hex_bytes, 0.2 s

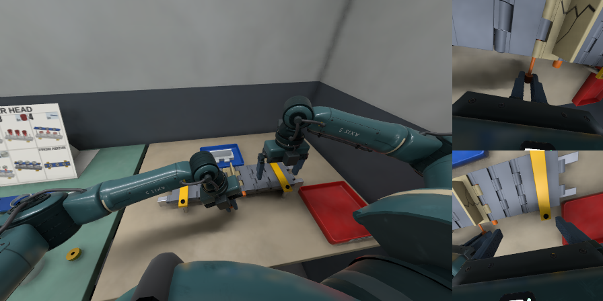R 164 363 323, 0 100 0, 99 0 16, 110. L 17 455 259, 33 94 5, 93 -34 15, 14. Base. Camera 495, 0 64 77, 100 0 0

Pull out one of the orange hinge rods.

800800800800800800000736800801800800800FFE800800800
